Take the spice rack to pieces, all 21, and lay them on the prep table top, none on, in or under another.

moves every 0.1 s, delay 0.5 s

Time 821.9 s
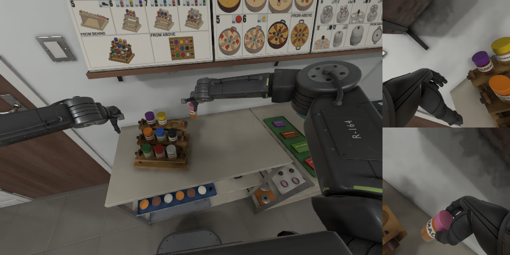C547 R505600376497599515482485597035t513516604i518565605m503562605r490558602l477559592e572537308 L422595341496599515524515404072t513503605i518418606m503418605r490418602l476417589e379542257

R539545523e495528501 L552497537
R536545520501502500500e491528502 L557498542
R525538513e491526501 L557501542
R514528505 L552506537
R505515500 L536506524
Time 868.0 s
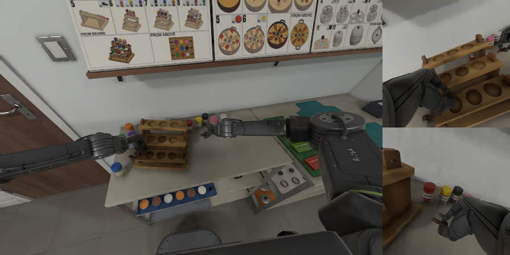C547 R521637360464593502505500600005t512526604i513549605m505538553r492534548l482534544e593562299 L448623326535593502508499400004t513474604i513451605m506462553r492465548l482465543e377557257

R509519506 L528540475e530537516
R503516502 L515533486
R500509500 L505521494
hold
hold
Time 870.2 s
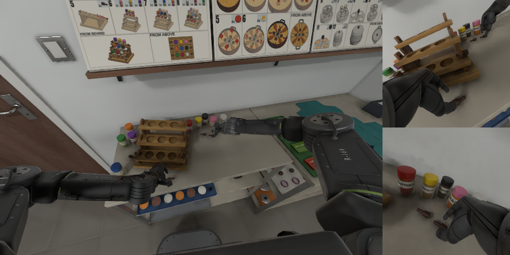C547 R531644368470595502505499600017t513518604i513559606m505537556r492535549l482534544e590564300 L469643306530595506520500402017t512482605i512441606m506463555r492465549l482465544e390578268

R458481447500499506500r500500502l501500501 L441483533501509494500l500500501
R459481450500499505500l500500501 L444496532501509494500
R461488457499499505500l500500501 L454511528502508495500m500500501l500500501
R465503471l500500501 L478523519
R472515484e474516509 L498528510
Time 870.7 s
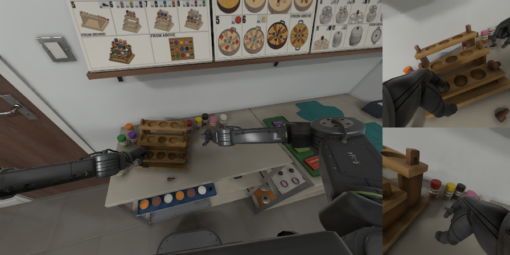C547 R515636348463593503506499600021t513516604i513562606m505536562r492534553l481534547e594566298 L447629318536593502508499400021t512484605i513438606m506464562r492466554l482468548e376560253

R483515494500500501500l500500501 L507521502
L506510499500500500500
hold
L502500498
Rl501499500
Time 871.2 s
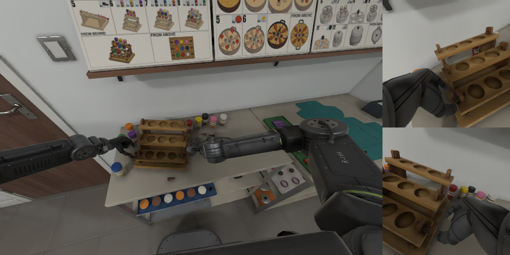C547 R498630329457590502505500600021t513516604i513562606m505536562r492534555l482533549e588569300 L427628330543590498495500400021t512484605i513437606m506464562r492466555l482468550e375553251

hold
hold
hold
L501500499
hold
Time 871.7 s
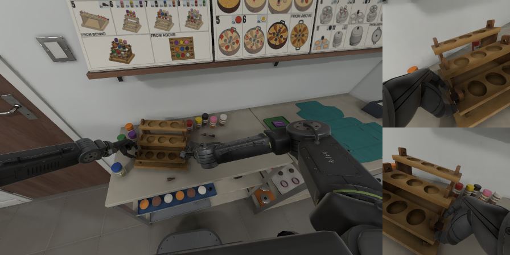C547 R493634328456590503505500600021t513516604i513562606m505536562r492534555l482533550e584573302 L429634331544590498495500400021t512484605i513437606m506464563r492466555l482468550e376556254

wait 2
R497502498t500502500i500497499 L505501499t500498500i500502500
R494505498t500507500i500491500 L508503499t500492500i500508500
R494505498t500512500i500487500 L508503499t500488500i500512500
Rt500511500i500490500 Lt500491500
Rt500505499i500495498 Lt501495499i501506499m500500499
Rt501509497i502491496m500500498r500500498l500501499 Lt500501500i500503500m499500500
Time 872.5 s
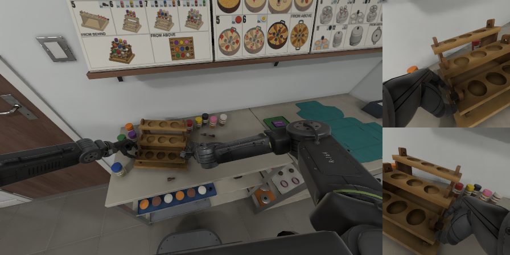C547 R493634328456590502505500600021t513516604i513562606m505536562r492534555l482533550e584573302 L429635331544590498495500400021t512484605i513437606m506464563r492466555l482468550e376556254

Rt501514495i502487495m500500497l500500498 Lt501496499i501506499m500500499
R502500499r500500497 L499499499t500490497i501510497m500500498r500500498l501499499
R509499499m500500497l501500498 L492500499t501485496i502513495m500500497l501499498e499500498
R518499498r500500498l501501498 L484500499r500500498e497501493
R526499498m500500497r500500498 L477500500t501486496i502513495m500500497r500500498l500500498e496503490
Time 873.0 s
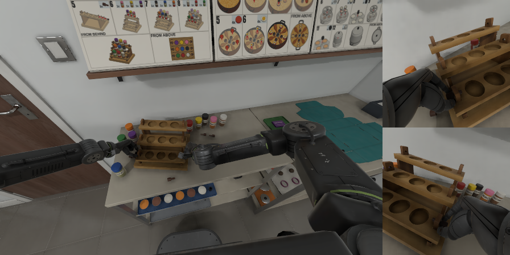C547 R492636327456590502505500600006t513526605i513551606m506536562r492534555l482533550e582574302 L431636331544590498495500400005t512474605i513448606m506464563r492466555l482468550e377557255

R529499494500499499500t502512496r500500498l500500498 L473500500501501501500r500500498l500500498e496505489
R524501484500494496500 L469506498501504504500m500500497r500500498
R516503470500488493500m500500498r500500498l500500498 L465513496501508507500
R509505460501484491500e509496496 L465519495501511509500m500500497r500500498l500499498
R506508456501483491500e504498498 L466522494502512510500
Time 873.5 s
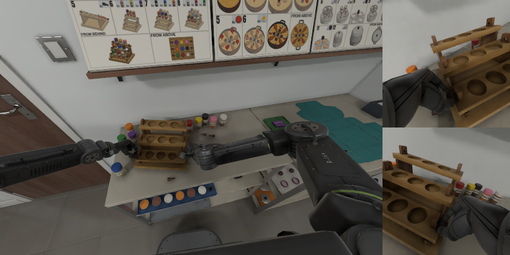C547 R494636327456590502505500600004t512527604i513550605m506537558r492533552l483533547e584573301 L429636331544590498495500400003t513473604i513450605m505464560r492466553l482467548e376557254

R504521461501484492500m500501498r500501498l500501499e499505499 L472524495502511509500
R504534470500487493500e495514498 L478525497501508507500m500499498r500500498l500499498
R503537482e493518498 L486522498
R502530492 L493517499
R501518497 L498510499501501501500r499499499
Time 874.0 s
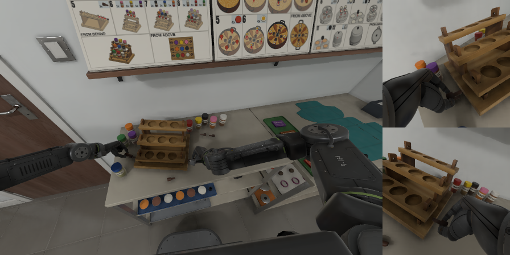C547 R502637320462592499495499600004t513527604i513550605m506537555r492533549l482533544e592572297 L415639331538592496488500401003t512473604i513450605m505463556r492466551l482467546e375561249

R500508499
Rr500501499l500501499
hold
hold
R501500499t501506498i501494498 L501500499t501493498i501507498
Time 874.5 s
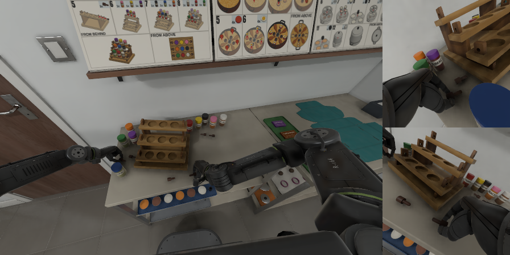C547 R504648308471595494479500598004t513527604i513550605m506538553r492534548l482534543e591576297 L406649329530595493478500403004t512473604i513450605m505462553r492466548l482465543e376566249

R501501499t499500500i500499500r500499501l500499501 L501500498t500499500i500501500
Rt500499500i500501500 Lt500501500i500499500
R501499499t500499500i500502500 L501498498t500502500i500499500
R500489499t501498500i500502500 L500488499t500502500i500498500
R499476501501499500500t501498500i500503500 L500478499500501501500t500503500i500497500
R493462509503493497500t500492500i500509500m500499503r500500502l501499502e497472511 L502475499502506502500t500508500i499491500m500500502r500501502l500501502
